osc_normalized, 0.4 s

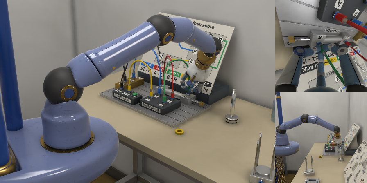R 671 224 79, 3 51 -86, -4 86 51, 7, tips 0 -9 144, 12 6 145, -11 6 146. Base. Camera -268 -1024 731, 44 80 -40, 87 -49 0

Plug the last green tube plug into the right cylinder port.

[0.000, -0.001, -0.015, 0.000, 0.000, 0.000, 1.00, 0.000, 0.014, -0.004, -0.029, -0.016, -0.023, 0.022, -0.012, -0.019, 0.000, 0.000, 0.000]
